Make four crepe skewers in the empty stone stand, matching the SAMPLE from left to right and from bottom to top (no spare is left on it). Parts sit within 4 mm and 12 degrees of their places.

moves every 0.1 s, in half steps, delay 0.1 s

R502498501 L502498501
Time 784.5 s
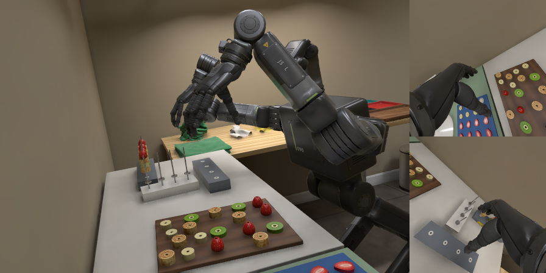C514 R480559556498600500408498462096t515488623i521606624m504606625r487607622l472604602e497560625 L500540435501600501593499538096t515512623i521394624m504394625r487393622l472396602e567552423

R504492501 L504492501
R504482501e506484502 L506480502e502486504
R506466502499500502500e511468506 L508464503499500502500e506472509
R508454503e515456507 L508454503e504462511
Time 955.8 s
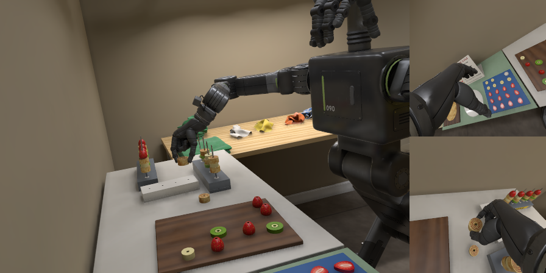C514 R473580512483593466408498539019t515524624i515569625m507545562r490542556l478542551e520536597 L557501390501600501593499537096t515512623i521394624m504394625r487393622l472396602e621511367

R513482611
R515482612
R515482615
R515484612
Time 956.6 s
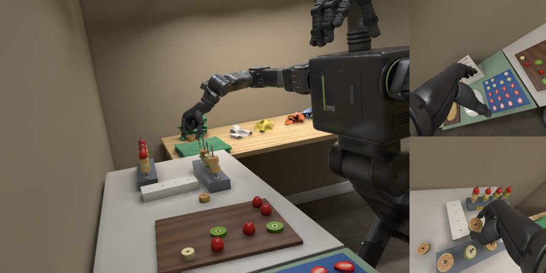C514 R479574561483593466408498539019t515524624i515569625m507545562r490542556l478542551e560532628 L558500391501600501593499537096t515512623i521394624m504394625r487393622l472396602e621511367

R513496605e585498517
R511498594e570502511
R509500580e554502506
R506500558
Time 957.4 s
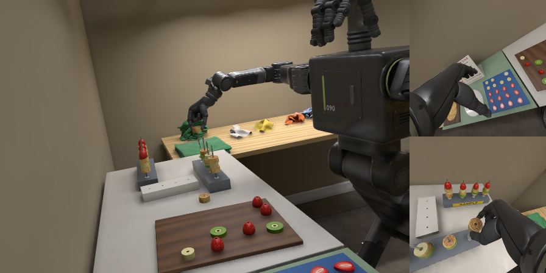C514 R483574593483593466408498539019t515524624i515569625m507545562r490542556l478542551e584530632 L558500391501600501593499537096t515512623i521394624m504394625r487393622l472396602e621511367

hold
hold
R497500498
R496500495
R496500495
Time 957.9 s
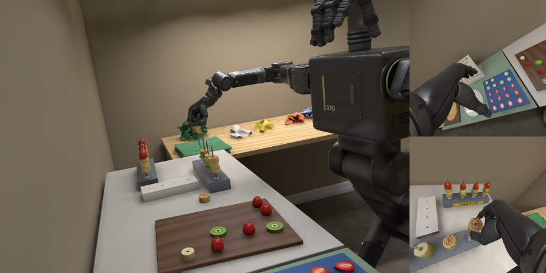C514 R483574593483593466408498539019t515524624i515569625m507545562r490542556l478542551e584530632 L558500391501600501593499537096t515512623i521394624m504394625r487393622l472396602e621511367

hold
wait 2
R498500499
R498504499
R498508499
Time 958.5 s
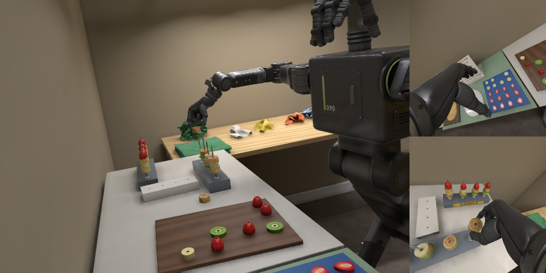C514 R483574592483593466408498539019t515524624i515569625m507545562r490542556l478542551e584530632 L558500391501600501593499537096t515512623i521394624m504394625r487393622l472396602e621511367

R498510499
R498510499
R500508497
R500504497
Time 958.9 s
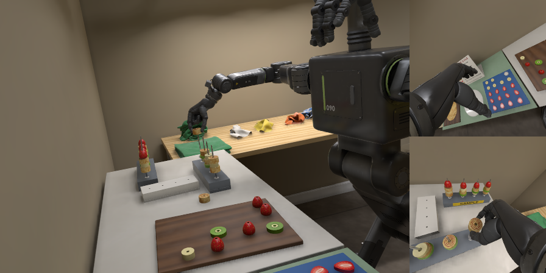C514 R482576592483593466408498539019t515524624i515569625m507545562r490542556l478542551e584530632 L558500391501600501593499537096t515512623i521394624m504394625r487393622l472396602e621511367

hold
R500500500t500510497r500501500
hold
R498502499
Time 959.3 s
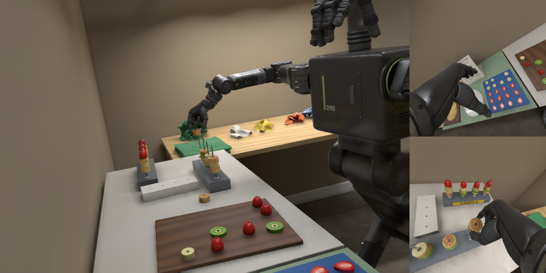C514 R482577592483593466408498539019t515524624i515569625m507545562r490542556l478542551e584530632 L558500391501600501593499537096t515512623i521394624m504394625r487393622l472396602e621511367

R500518500
R502536501
R503558502
R505572504e496508499
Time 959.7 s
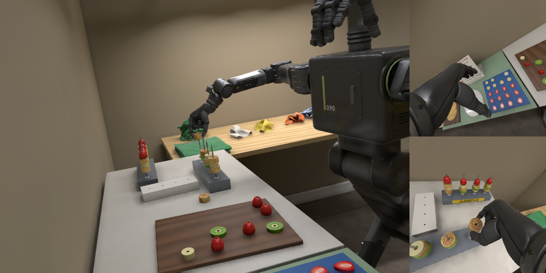C514 R483583593483593466408498539019t515524624i515569625m507545562r490543556l478542551e584530632 L558500391501600501593499537096t515512623i521394624m504394625r487393622l472396602e621511367

R505576504
R502568501
R502552501
R500530500t500507499i501492498
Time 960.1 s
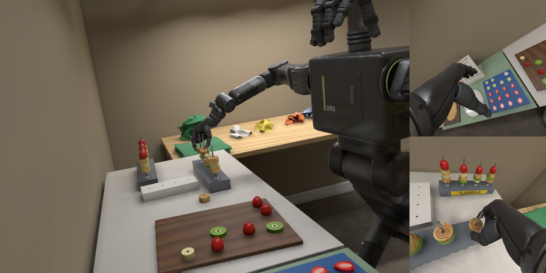C514 R484598594484593466408498539019t515524624i515569625m507545562r490543556l478542551e582531632 L558500391501600501593499537096t515512623i521394624m504394625r487393622l472396602e621511368

R498512499t500502500i500498500
R500502497t500499500i500501500
Rt500499500i500502500
Rt500498500i500502500
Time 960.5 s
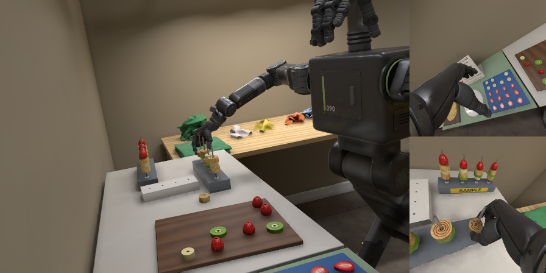C514 R484601594483593466408498539021t515522624i515571626m507545562r490543556l478542551e581531632 L558500391501600501593499537096t515512623i521394624m504394625r487393622l472396602e621511368

R498498499t500498500i500502500
Rt500495500i500506500m500499502r500499502l500499501
Rt500496500m500499507l500499503
Rm500498507r500498506l501498506
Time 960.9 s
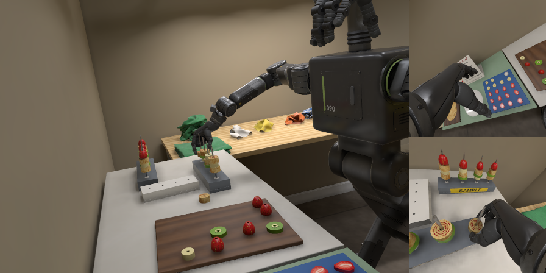C514 R484601594483593466408498539025t515519624i515574626m507545563r490542557l478541551e581531632 L558500391501600501593499537096t515512623i521394624m504394625r487393622l472396602e621511368

R498494499t500498500i500502500m500499507r500499504
R498472499t500495501i500504500m500500505l500500502
R500446497r500500502l500500502
R500420493l501499503e517496501
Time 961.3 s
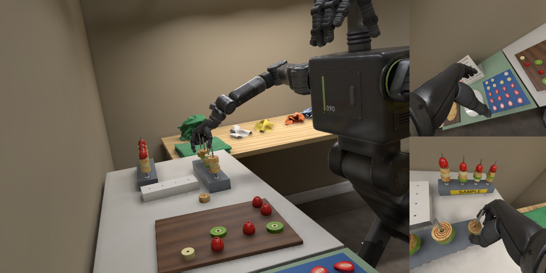C514 R484597594483593466408498539033t514514625i515580626m507543573r490541562l478540556e582531632 L558500391501600501593499537096t515512623i521394624m504394625r487393622l472396602e621511368

R498404483500496500500m500500501r500500502e514502501
R495404461500492500500r500500502l500500502
R491418436501488498500r500500502
R488438410500484500500
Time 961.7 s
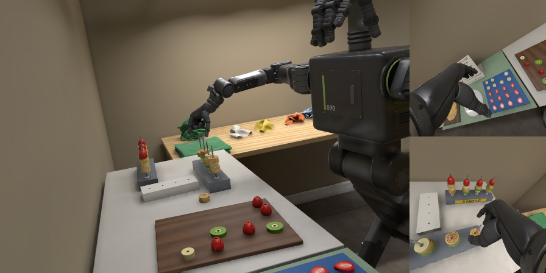C514 R484578588484593466407497536035t514512625i515581626m507543574r490541565l479539559e584530632 L558500391501600501593499537096t515512623i521394624m504394625r487393622l472396602e621511367

R487462399500482500500
R489480393498482499500
R489490389498482499500
R492500388500482500500
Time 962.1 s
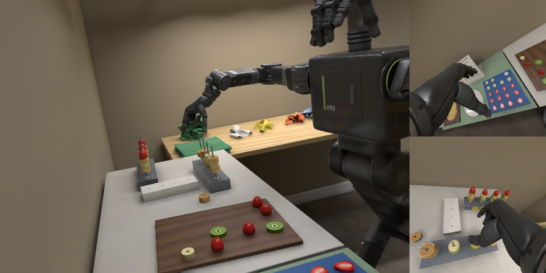C514 R482571567489593464403498524035t514512625i515581626m507543574r490541565l478539560e571530630 L558500391501600501593499537096t515512623i521394624m504394625r487393622l472396602e621511367

R494506390500480500500
R497512389500480500500
R500516392500482500500
R500520392500482500500
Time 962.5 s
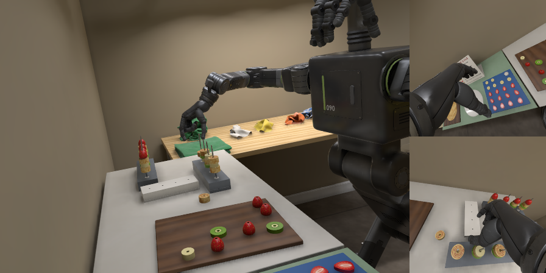C514 R481573543495593463400498509035t514512625i515581626m507543574r490541565l478539560e554532625 L558500391501600501593499537096t515512623i521394624m504394625r487393622l472396602e621511367

R501524393500480500500e421508455
R505526395500482500500
R506526396499482502500
R509532396499482502500
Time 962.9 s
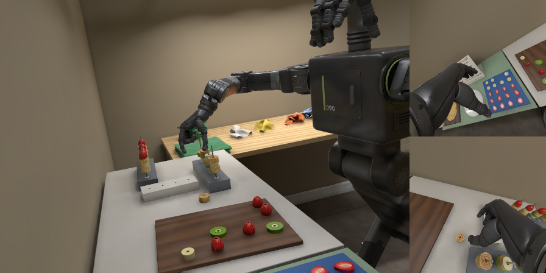C514 R482578520500593463400498495035t514512625i515581626m507543574r490541565l478539560e537534615 L558500391501600501593499537096t515512623i521394624m504394625r487393622l472396602e621511367

R510532394500482500500
R513532394500482500500
R515534398500482500500
R515538398499482502500e450520421
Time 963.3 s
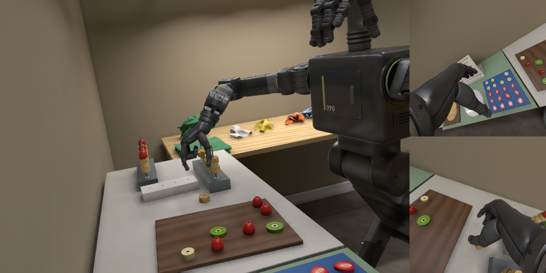C514 R484585498505593464402498482035t514512625i515581626m507543574r490541565l478539560e522538600 L557500391501600501593499537096t515512623i521394624m504394625r487393622l472396602e621511367

R517540399499482502500
R517540402499482502500
R519542403500482500500
R519540406500484500500
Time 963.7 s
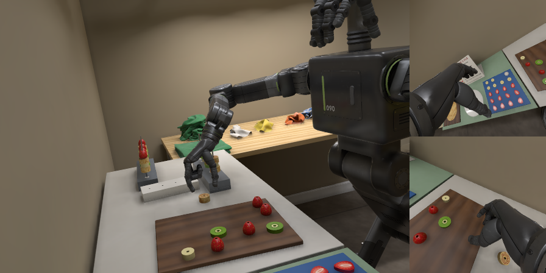C514 R488594476510593464405498468035t514512625i515581626m507543574r490541565l478539560e512544582 L557501390501600501593499537096t515512623i521394624m504394625r487393622l472396602e621511368

R522540409497484500500
R522534421497486500500
R519528439500488500500
R513520457499492502500
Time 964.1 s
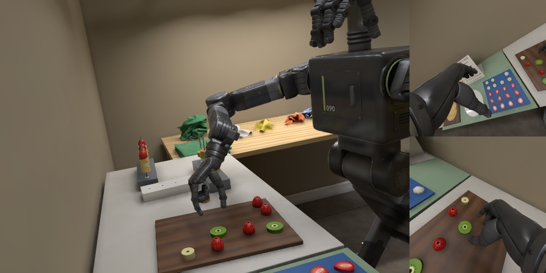C514 R492603458515593466409498458035t514512625i515581626m507543574r490541565l478539560e508550565 L557501390501600501593499537096t515512623i521394624m504394625r487393622l472396602e621511367

R508514473499496502500
R504506488
hold
hold
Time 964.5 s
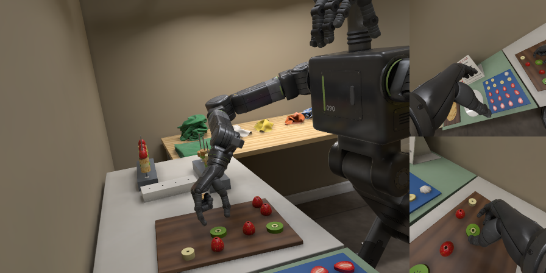C514 R494606452515593466411498455035t514512625i515581626m507543574r490541565l478539560e508552558 L557501390501600501593499537096t515512623i521394624m504394625r487393622l472396602e621511367

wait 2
R502496504
R502496507
R502496507
hold
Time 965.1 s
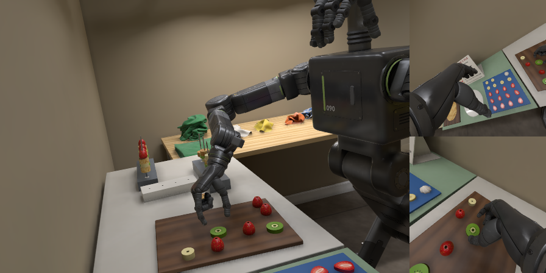C514 R494606452515593466411498455035t514512625i515581626m507543574r490541565l478539560e508552559 L557501390501600501593499537096t515512623i521394624m504394625r487393622l472396602e621511368

hold
R502512504
R502528504
R503536502
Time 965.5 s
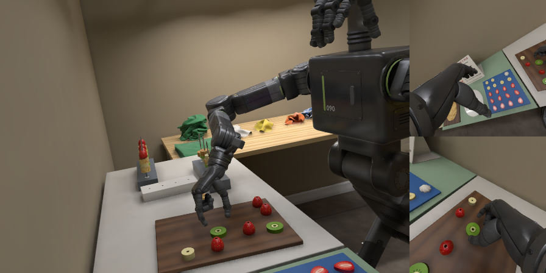C514 R494607453515593466411498455035t514512625i515581626m507543574r490541565l478539560e508553559 L557501390501600501593499537096t515512623i521394624m504394625r487393622l472396602e621511367

R502534501
R500526503
R502516504t500502500i500497500
R502508504t500507500i500492500
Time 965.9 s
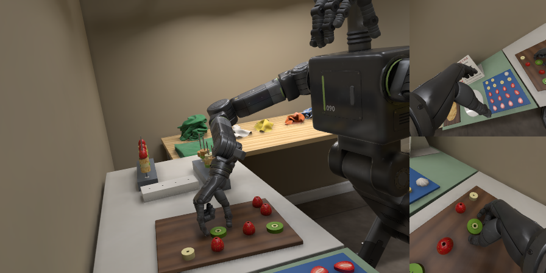C514 R494614453515593466411498455035t514512625i515581626m507543574r490541565l478539560e509557558 L557501390501600501593499537096t515512623i521394624m504394625r487393622l472396602e621511367

R502502501t500511500i500488500
Rt500511500i500494500
Rt500501500
Rt501503499i501494499
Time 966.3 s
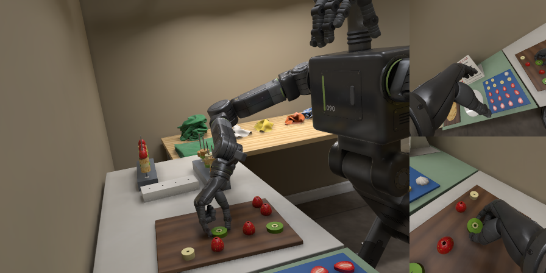C514 R495615453515593466411498455024t515519625i515573626m507543574r490541565l478539560e509557558 L558501390501600501593499537096t515512623i521394624m504394625r487393622l472396602e621511367

Rt501507498i502489498m500500497r500500498l501500498
Rt501512497i502487497r500500497
R500498503t500511498i501490498m500500497l501500497
R500494503t500505499i500496499m500500497r500500497
R501476508m500500497r500500497l500500497
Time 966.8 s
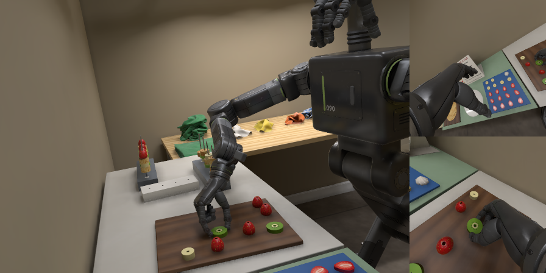C514 R494615453515593466411498455023t515519624i515571625m507543571r490541563l479539557e509557558 L557501390501600501593499537096t515512623i521394624m504394625r487393622l472396602e621511367

R499452517500502500500m500500497
R498436542500506500500m500501498r500501498l500501498
R498428569500510500500e501458561
R497432586500514500500t500506499i501494499l500501499e507456576
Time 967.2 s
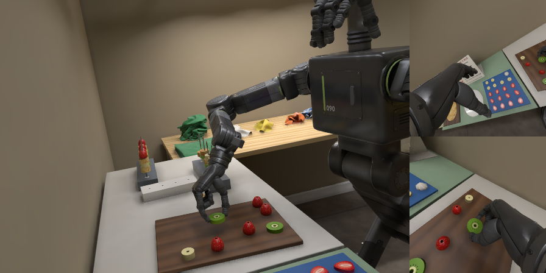C514 R494605459514593466409498458024t515519624i515572625m507544567r490541560l479540554e509553563 L557501390501600501593499537096t515512623i521394624m504394625r487393622l472396602e621511368

R495438592500516500500t500507499i501493499m500500499e515462579
R495446595498516499500t500508499i501492499m500500498r499501499l500501499e522464583
R495450599500516497500t500509499i501491499m500500497r499501498l500501498e530464586
R495454602501516498500t501510498i501490498e539472588
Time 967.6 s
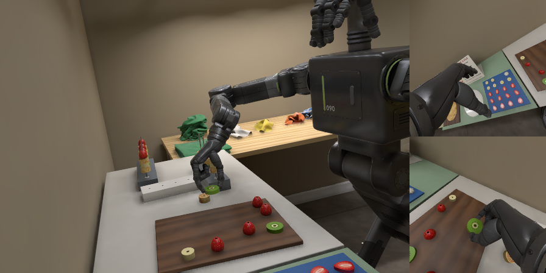C514 R493593478509593463405497469023t515520624i515571625m507544565r490542559l478541553e512544580 L557501390501600501593499537096t515512623i521394624m504394625r487393622l472396602e621511367

R494454604500518500500t501511498i501489497r500501498e547476586
R495458602500518500500m500501499l500500499e550474579
R495460602501518498500i501489498
R495466602501518498500
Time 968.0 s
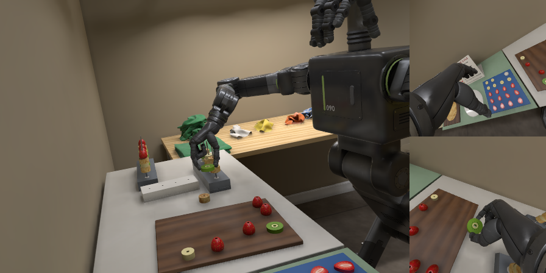C514 R491584497505593462402497480023t515520624i515571625m507545564r490543557l478541552e521539599 L557500391501600501593499537096t515512623i521394624m504394625r487393622l472396602e621511367

R492468602500518500500
R494470604500518500500
R495472605501518498500t500510499i501491498r500500499
R493474605501518498500t500506499i501495499
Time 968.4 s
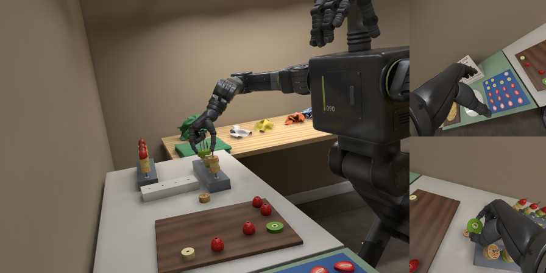C514 R490577519500593462400498494023t515520624i515571625m507545563r490543556l478541551e537535615 L558500391501600501593499537096t515512623i521394624m504394625r487393622l472396602e621511368

R493476605500518500500t500505499i501496499m500499501r500500501l501500501
R493480605500518500500m500499502r500499502
R493484608500518500500m500499503r500499502l501499502
R493488608501518498500t500505500r500499502
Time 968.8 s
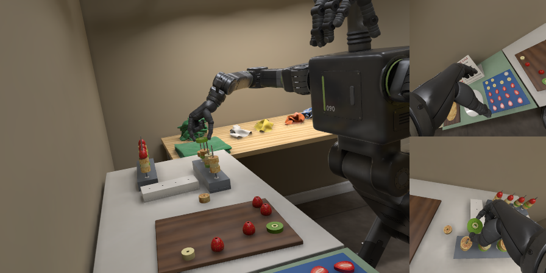C514 R488572544494593462400498509024t515519624i515572625m507544565r490542558l479541552e555532625 L558500391501600501593499537096t515512623i521394624m504394625r487393622l472396602e621511368

R494490606501518498500
R491494607502520501500e572500518
R490498606502520501500e566502513
R493504605500518500500e560500508
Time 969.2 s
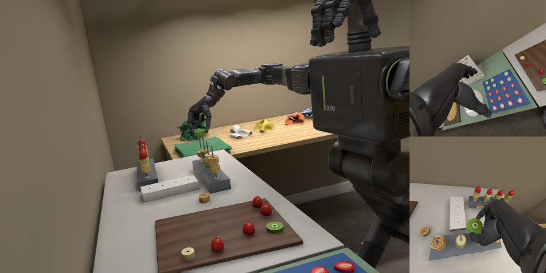C514 R486570568489593464403497523024t515519625i515572625m507544566r490542559l479540553e572530631 L558500391501600501593499537096t515512623i521394624m504394625r487393622l472396602e621511368

R493508601501518498500e549498505
R493510588500516500500e540498503
R494512574500514500500t501505499e527498501
R495508552502510501500t501506499i500494499e520498500
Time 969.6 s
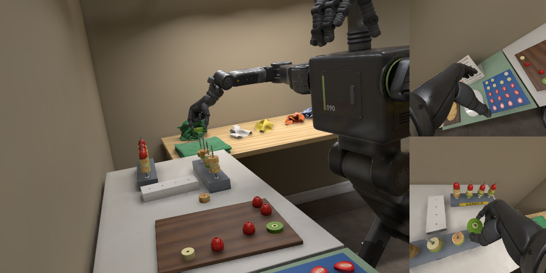C514 R485572586486593465406498534024t515519625i515572625m507544566r490542559l479540553e583530632 L558500391501600501593499537096t515512623i521394624m504394625r487393622l472396602e621511367

R497506533503508500500t501505499i500495499e510500500
R499502514
R498498503
R497500498500500500500t500505499
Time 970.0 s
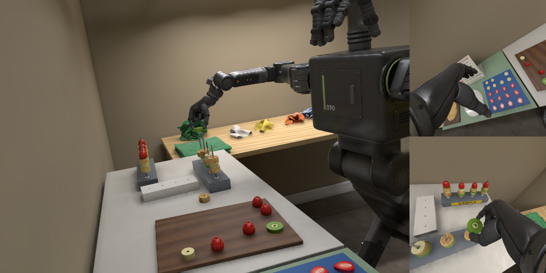C514 R484574595484593467408498539023t515519624i515571625m507544566r490542559l479540553e586530632 L558500391501600501593499537096t515512623i521394624m504394625r487393622l472396602e621511367

hold
hold
R498502496
R498504496
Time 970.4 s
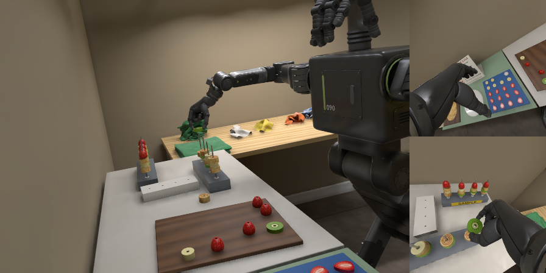C514 R484574595484593467408498539024t515519624i515571625m507544566r490542559l479540553e586530632 L558500391501600501593499537096t515512623i521394624m504394625r487393622l472396602e621511367

R498508496
R498510496
R500510497
R498510499
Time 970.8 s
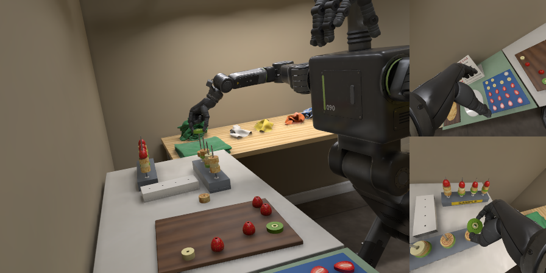C514 R484576594484593467408498539024t515519624i515571625m507544566r490542559l479540553e585530632 L558500391501600501593499537096t515512623i521394624m504394625r487393622l472396602e621511367

R498508499
hold
hold
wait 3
R496498495
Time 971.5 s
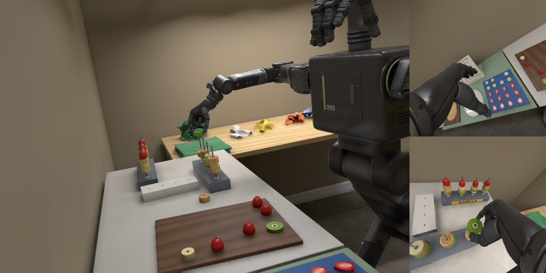C514 R484577594484593467408498539024t515519624i515571625m507544566r490542559l479540553e585530632 L558500391501600501593499537096t515512623i521394624m504394625r487393622l472396602e621511367

hold
hold
hold
R501512498
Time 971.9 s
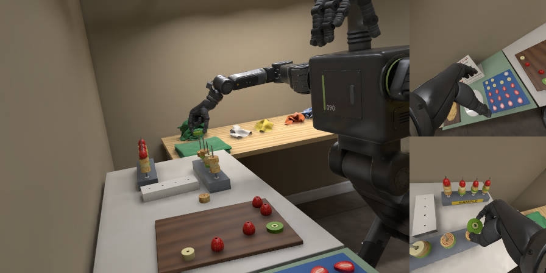C514 R483577594484593467408498539024t515519624i515571625m507544566r490542559l479540553e585530632 L558500391501600501593499537096t515512623i521394624m504394625r487393622l472396602e621511367

R503528500t499505500m500500501l500500501
R500546500
R497554500
R498560499
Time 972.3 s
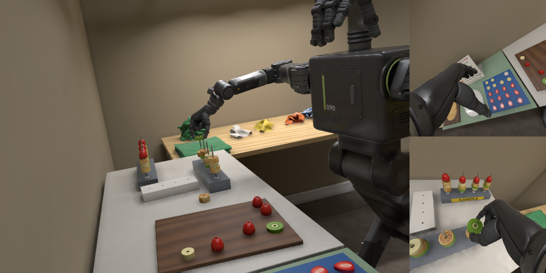C514 R484585594484593467408498539024t514519625i515571625m507544567r490542559l478540554e585530632 L558500391501600501593499537096t515512623i521394624m504394625r487393622l472396602e621511367

R498556499e490508500
R498540499
R498524499t500504500i501496500
R498512499t500501500i500499500
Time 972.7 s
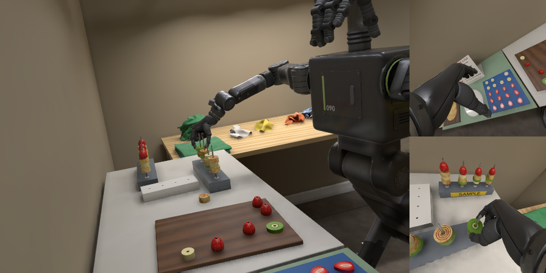C514 R484595594484593467408498539024t514519625i515571625m507544567r490542559l478540554e583531632 L558500391501600501593499537096t515512623i521394624m504394625r487393622l472396602e621511367

Rt500499500i500501500
R500500497t500499500i500501500
Rt500498500i500502500
Rt500497500i500502500
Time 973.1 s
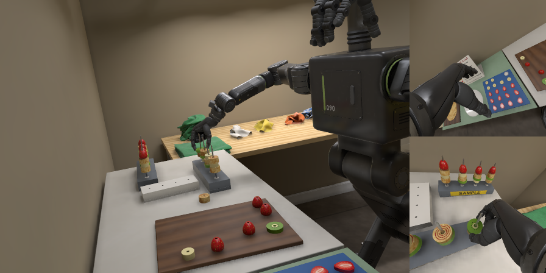C514 R483597594484593467408498539026t514518625i515573625m507544567r490542559l478540554e582531632 L558500391501600501593499537096t515512623i521394624m504394625r487393622l472396602e621511367

Rt500495500i500506500m500500501r500500501l500500501
Rt501496500i500506500m500500504r500499503l500500502
Rm500499505r500498503
R498494499m500500505r500498503l500500502
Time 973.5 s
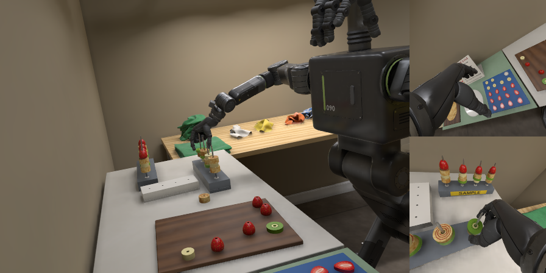C514 R484597594484593467408498539033t514513625i515579625m507544570r490541561l478540556e582531632 L558500391501600501593499537096t515512623i521394624m504394625r487393622l472396602e621511367

R498476499t500500499r500500502
R500452497r500500502l500500502
R497424488r500500502
R492408474t500502500i500499500m500500501r500500502l501499502e496502499
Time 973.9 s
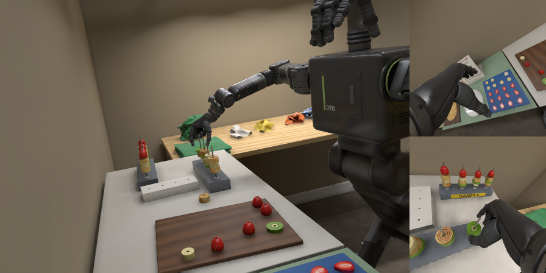C514 R483590594484593467408498539034t515513624i515580625m507544574r490540564l478540558e583530632 L558500391501600501593499537096t515512623i521394624m504394625r487393622l472396602e621511367

R483412447504500498500t500505500i500496500m499500500e470506500
R476430423505498496500t500502500i500499500m500500501e436508494
R472460405507498498500t500504500i500496500m500499500
R473486397507500498500t500499500i500501500
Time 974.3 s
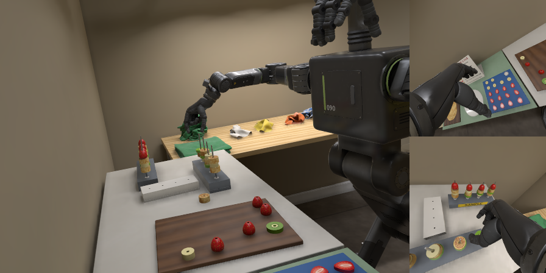C514 R481574584485594469408498539030t515516624i515577625m506544574r490540566l479539559e577531631 L558500391501600501593499537096t515512623i521394624m504394625r487393622l472396602e621511367

R480510391508500496500
R487526395508500496500
R493536397507500498500m500501500
R498542400507500498500
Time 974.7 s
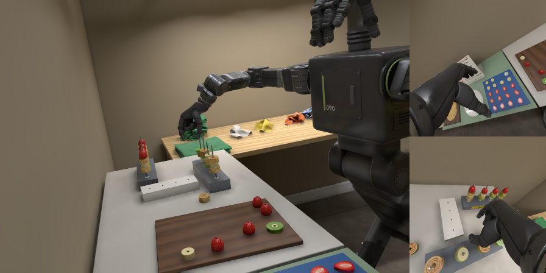C514 R477575562487596474408498539030t515515624i515578625m506543574r490540566l479539559e556532626 L558500391501600501593499537096t515512623i521394624m504394625r487393622l472396602e621511367

R503548404505500496500
R507552405505500496500
R512558409507500498500e419518435
R515560411507500498500e423522429
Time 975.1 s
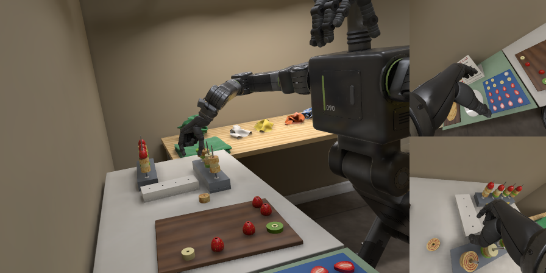C514 R478587539489597479408498539031t515515624i515578625m506544574r490540566l479539559e537536615 L558500391501600501593499537096t515512623i521394624m504394625r487393622l472396602e621511367

R519560416506500499500
R522562419504500498500
R521554433504500498500
R520548445504500498500
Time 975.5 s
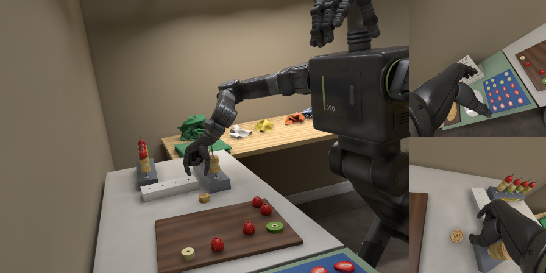C514 R481599523490598482408498539031t515515624i515578625m506544574r490540566l479539559e523542600 L557500391501600501593499537096t515512623i521394624m504394625r487393622l472396602e621511367

R515534461
R509524474501500498500
R506512489
hold
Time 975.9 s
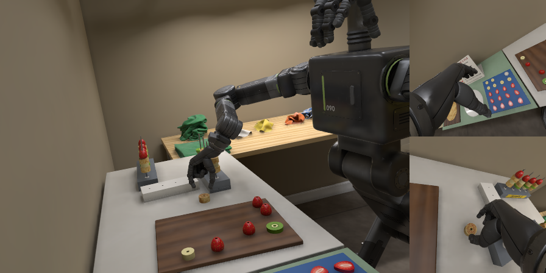C514 R484608513492598485408498539031t515515624i515578625m506544574r490540566l479539559e517547590 L557501390501600501593499537096t515512623i521394624m504394625r487393622l472396602e621511367

hold
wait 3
R500498503
R502498504
hold
